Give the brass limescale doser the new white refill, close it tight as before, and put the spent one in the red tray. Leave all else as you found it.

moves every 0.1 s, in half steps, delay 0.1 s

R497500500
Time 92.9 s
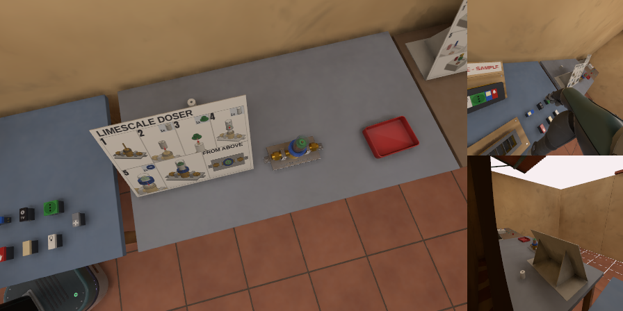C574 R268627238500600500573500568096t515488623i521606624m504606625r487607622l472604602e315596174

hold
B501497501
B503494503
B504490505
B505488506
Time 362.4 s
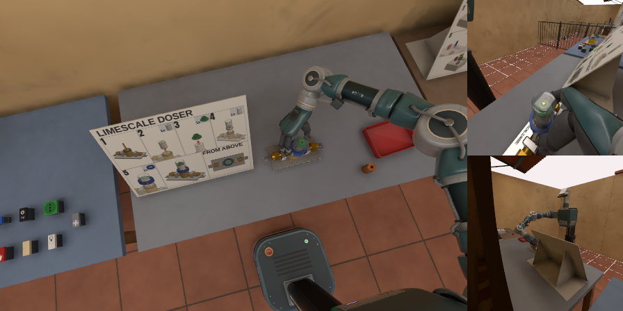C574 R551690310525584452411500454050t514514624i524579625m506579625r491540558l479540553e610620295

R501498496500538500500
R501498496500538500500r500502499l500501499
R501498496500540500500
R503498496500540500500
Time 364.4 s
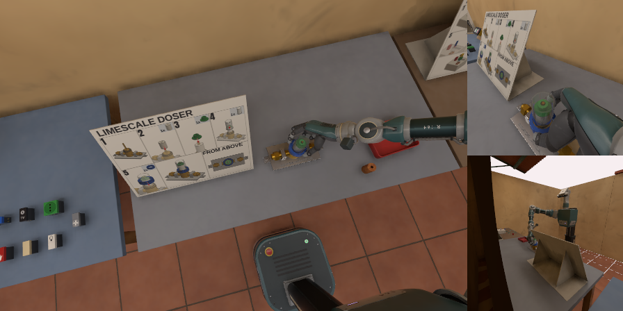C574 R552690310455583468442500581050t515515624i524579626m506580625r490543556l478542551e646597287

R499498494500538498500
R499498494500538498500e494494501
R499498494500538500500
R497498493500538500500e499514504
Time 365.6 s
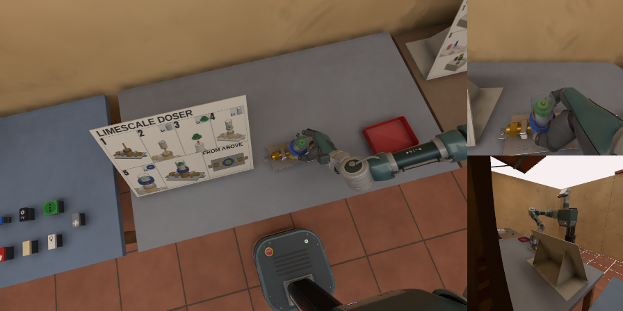C574 R552690309447584510518500598050t515515624i524580626m506580625r490543556l478542551e643607290

R497498495500538500500
R497498495500538500500e472550508
R495498495500538500500e473556506
R497498495500534502500e475552502
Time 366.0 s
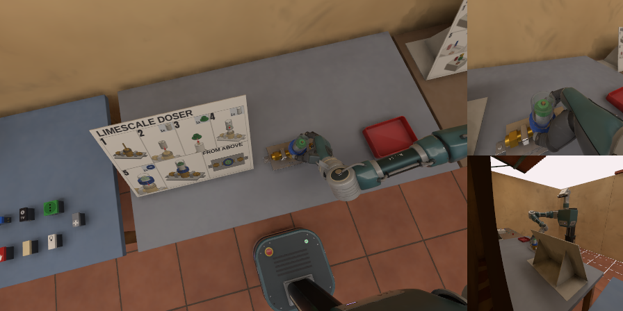C574 R552690309451584524544500590050t515515624i524580626m506580625r490543556l478542551e637617292

R497498495500526502500e478538501
R499498496500516500500
R498498498500508500500
hold
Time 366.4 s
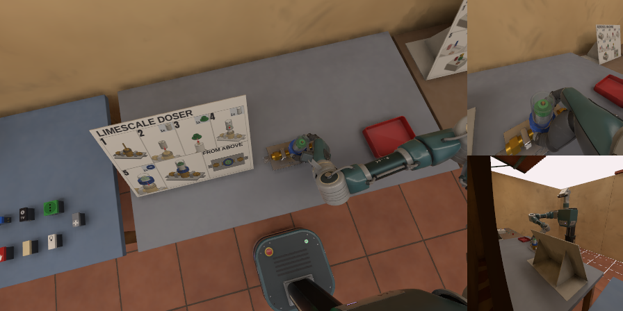C574 R551690309456584532558500581050t515515624i524580626m506580625r490543556l478542551e633625292

hold
Rt504523496i498489499m500489498
Rt501507500i499497500m500497500
Rt500499500i500501500m500501500
Rt500499500i501501500m500501500
Rt500499500i500502500m500502500
Rt500499500i500502500m500502500
Rt501494499i500506500m500506500r500499502l500499501
Rt500490500i500511500m500511500r500498504l500498504
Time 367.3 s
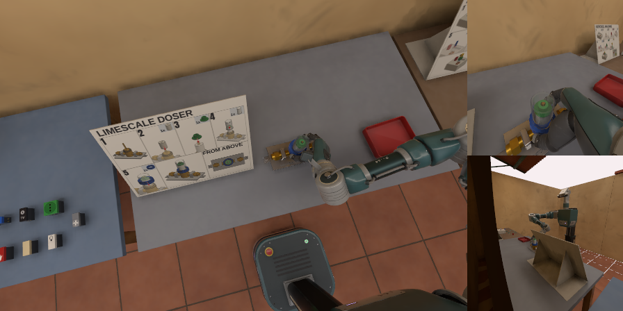C574 R551690309456584532559500581056t515512625i524582626m506582625r490543556l478542551e633626292

Ri500508500m500508500r500497505l500499503
Rt500496500i500503499m500503500r500499506l501499505
R498500498500498500500
R498500498500492500500i500499500r500501503l500500503e519508495
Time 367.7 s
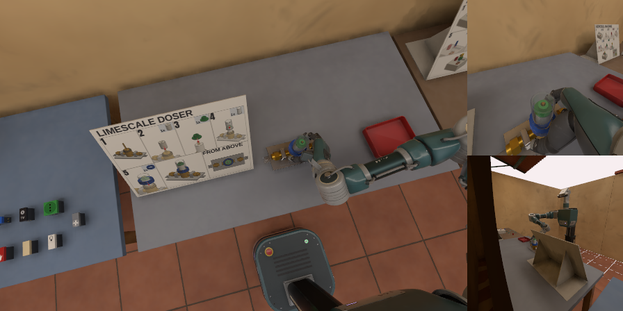C574 R551690309456584532559500581074t515502624i524591626m506592625r490540562l478540555e633626292

R500500498500482500500r500500502l500500502e532514489
R502500500500472500500l500500502
R502500500500466500500r500499501
R500498500500462500500
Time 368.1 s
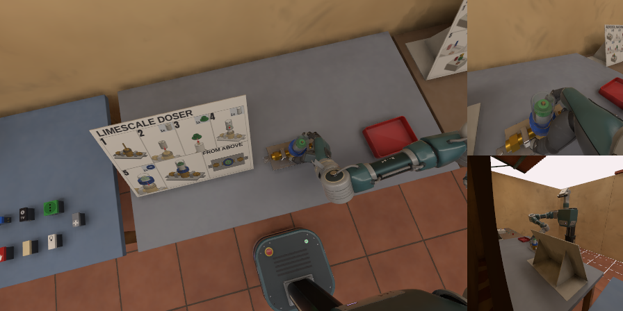C574 R552690309452584526549500587073t515503624i524591626m506591625r490541565l478540558e638627291

R498498500500460500500r500500501
R500498502502462500500
R500498502502462500500
R500498502500462500500
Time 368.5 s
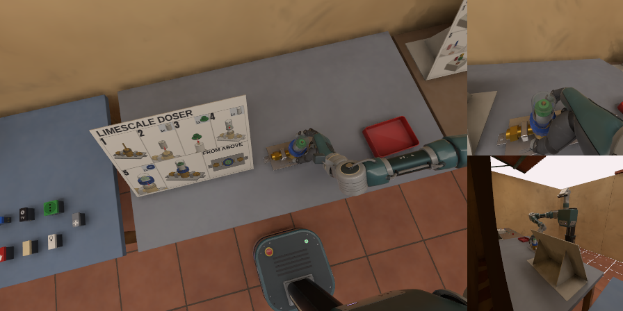C574 R551690309447584513523500597073t515503624i524590626m506591625r490540566l478540559e648624287

R498500502500462500500
R500500502500462500500e528478486
R500498502500462500500
R500496502500462500500
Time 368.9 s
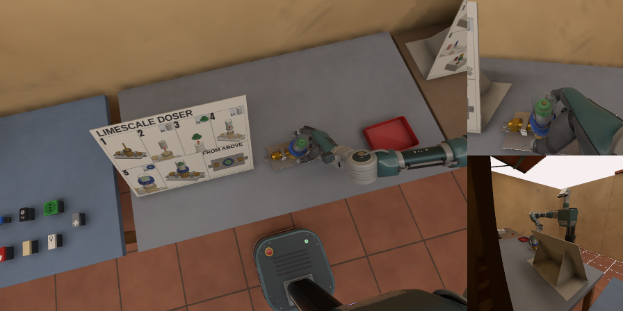C574 R551690310446584496492500600073t515503624i524590626m506591625r490540566l478540559e657618284

R498498500500462500500
R498498502500462500500
R498498502500462502500e489452504
R498498500500462502500
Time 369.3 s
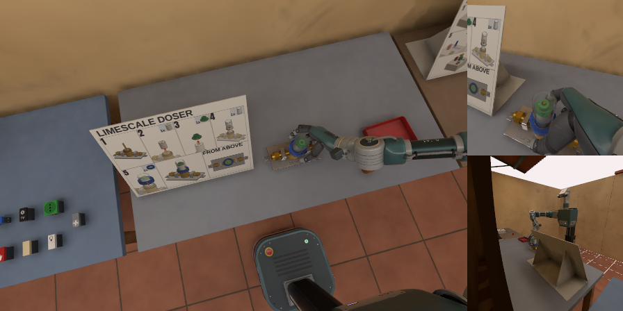C574 R551690310449584483468500595073t515503624i524590626m506591625r490540566l478540559e658614283

R498498500500462500500
R496498501500462500500
R495498503500462500500
R495498503500462500500
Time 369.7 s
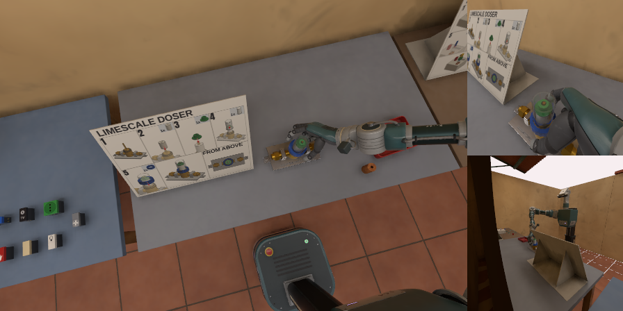C574 R551690310456584468440499580073t515503624i524590626m506591625r490540566l478540559e647598287

R496498501500462500500e451474513
R496498499500462498500
R500502498500462498500e468504511
R496498497500462500500e474512510
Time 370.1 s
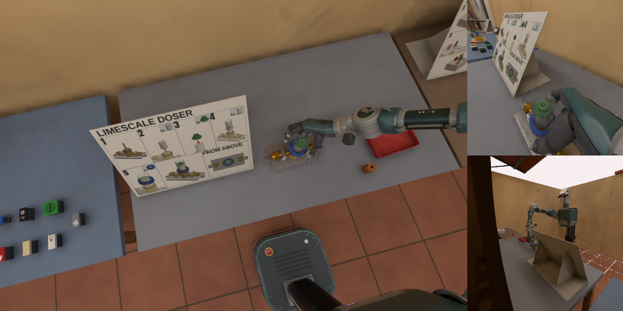C574 R551690310465584458423500563073t515503624i524590626m506591625r490540566l478540559e639594288

R496500497500462500500e478522511
R494498499500462500500e476526512
R494500499500462500500e476530512
R494498499500462500500e476534512
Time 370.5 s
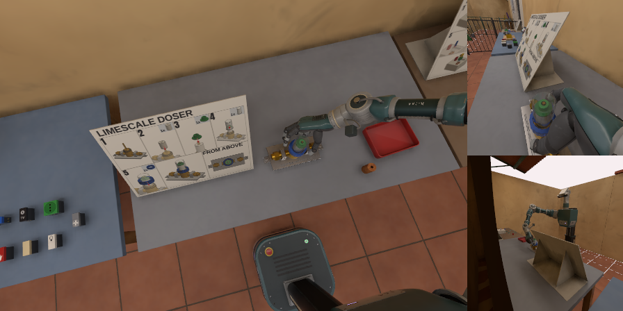C574 R551690310478584450408500539073t515503624i524590626m506591625r490540566l478540559e634597290

R496500497500464500500
R496498497500470500500e478528509
R496498497500480500500
R498498498500490500500
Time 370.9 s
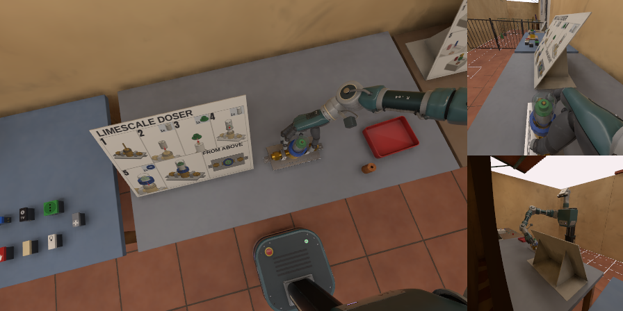C574 R551690310493584446401500513073t515503624i524590626m506591625r490540566l478540559e629603293

R498500498
hold
Rt500504500i500497500m500497500
R498498498t500510500i500492500m500491500
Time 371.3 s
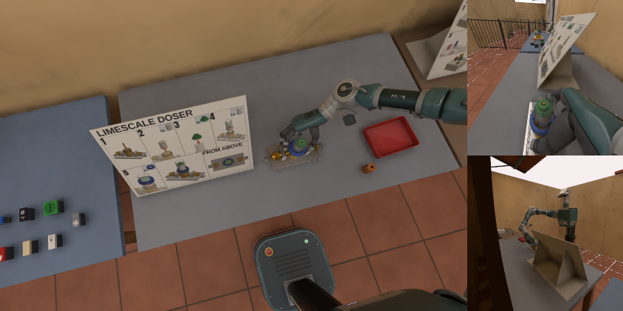C574 R551690310494584446401499510073t515503624i524590626m506591625r490540566l478540559e628604293

Rt500513500i500489500m501488500
Rt500512500i500489500m501488500
Rt500510500i500488500m500488500
Rt500505500i499498500m500497499
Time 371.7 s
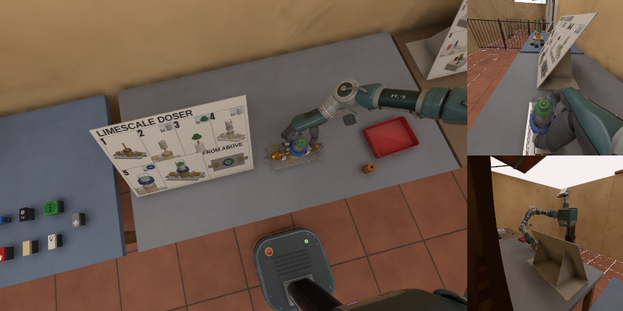C574 R551690310494584446401499510053t515513624i524580626m507581626r490540566l478540559e628604293

Rt501518497i499493498m499492497r500500497l501500498
Rt502531494i498488498m499487496
Rt503532493i499486498m500485496r500500497l501500497
Rt503533492i498483497m500482495r500500497
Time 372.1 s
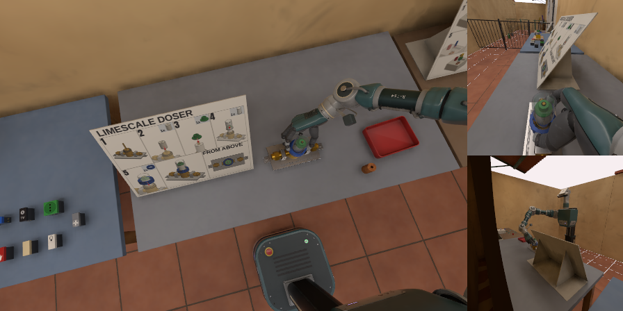C574 R551690310494584446401499510051t515514624i524579625m506580625r490540564l479540558e628604293

Rt503532492r500500497l500500498
Rr500500497l500500498
Rm500483496r500500497l500500498
R498500498500502500500
R500500498500508500500r500501497l500501498e514508498
R500500498500516500500e525506496
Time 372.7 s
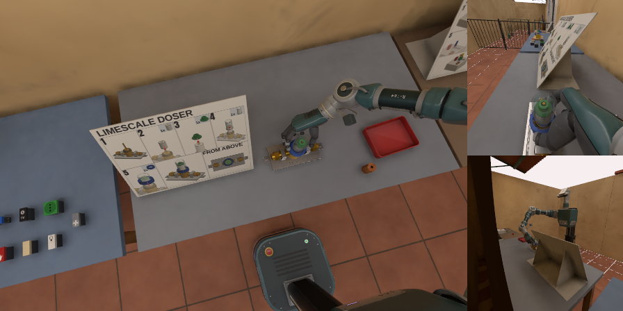C574 R551690310493584446401500511050t515514625i524579625m506580625r491540559l479540553e629604293

R503500496500524500500e537508494
R503500496500530498500r499501499l500501499e544504491
R503500496500534500500e548510489
R503500496500534500500
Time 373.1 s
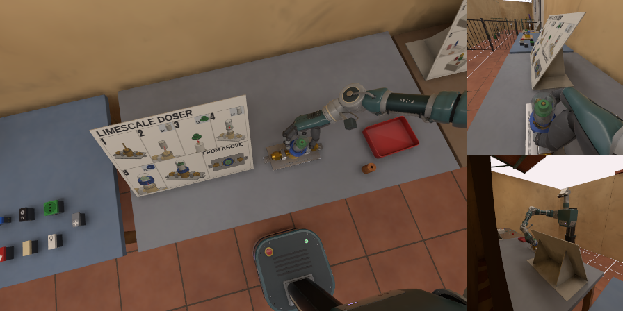C574 R551690310486584447404500526050t515515625i524579625m506580625r490541557l478541552e636604291

R503500496500534500500r500502499e538502488
R501500494502534500500
R503500494500534500500
R501500494500534500500
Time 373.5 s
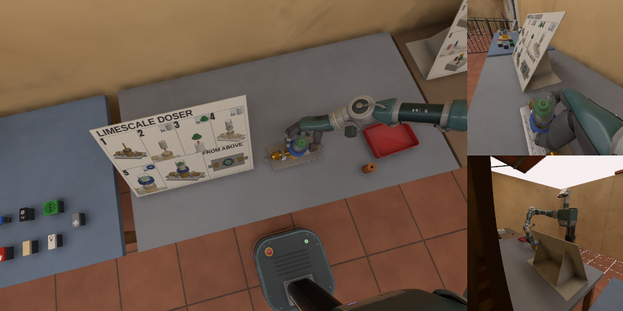C574 R551690310471584454415499552050t515515624i524579625m506580625r490543556l478542551e645603288

R501500494500534500500
R501500494500534498500
R501500494500534498500
R501500494500534500500
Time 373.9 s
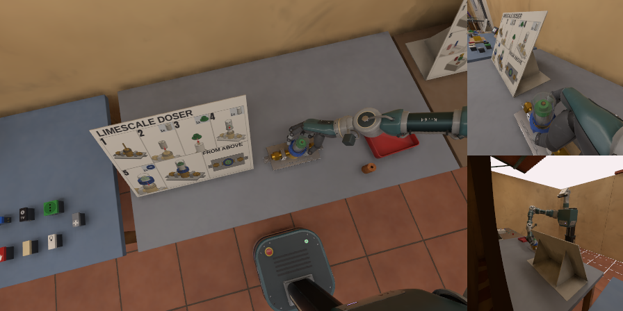C574 R551690310462584461428500569050t515515624i524579625m506580625r490543556l478542551e647600287

R501500494500532500500
R501500494500532500500
R499500494500534500500e504502499
R499500494500534500500e510514500
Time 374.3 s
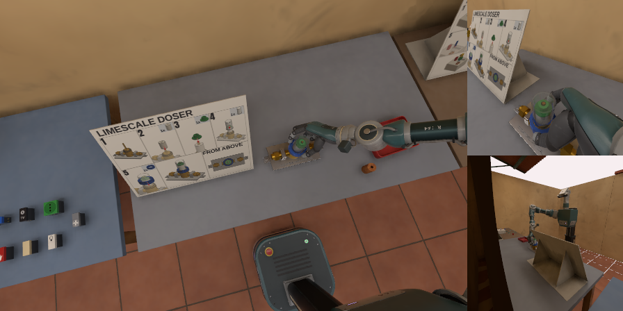C574 R552690310453584472449500586050t515515624i524579625m506580625r490543556l478542551e647597286

R499500496500534500500e512520500
R501500496500534500500e512526500
R501500494500534500500e512532500
R499500494500532500500e510536502
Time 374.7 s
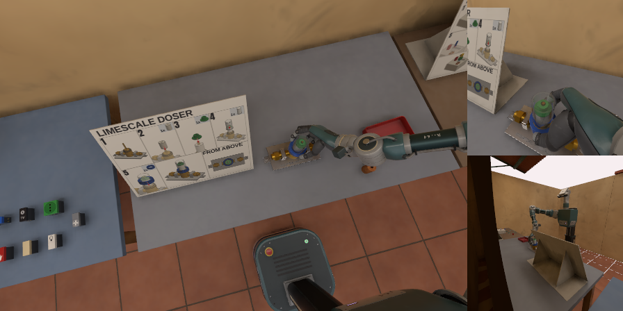C574 R552690310448584483469500595050t515515624i524579625m506580625r490543556l478542551e649600286

R499500496500526500500e508536501
R499500496500518500500
R499500496500510500500
hold
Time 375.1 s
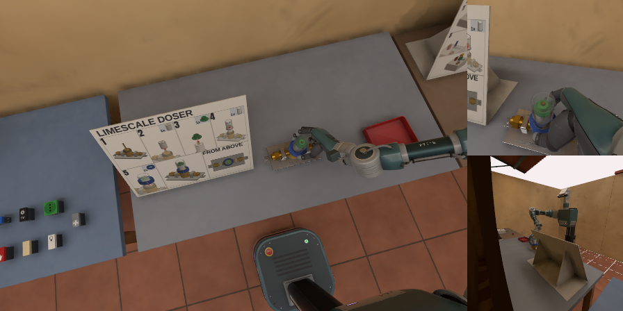C574 R552690310445584494489500599050t515515624i524579625m506580625r490543556l478542551e650606287

hold
R499500496500506500500e502510500
R499500496500512500500e504518501
R499502496500516500500e500524502
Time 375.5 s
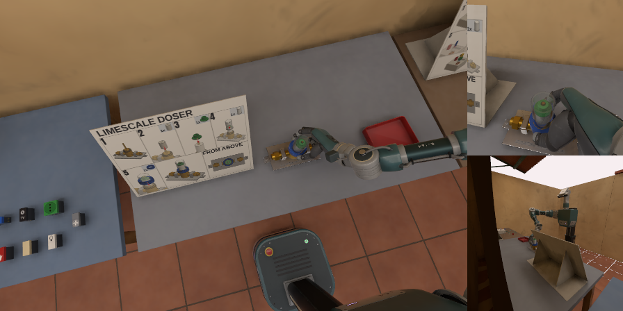C574 R552690310445584496492500600050t515515624i524579625m506580625r490543556l478542551e650608287

R499500496500518500500e500526502
R499500496500518500500
R499500496500518500500e493524503
R499500496500518500500e495528503
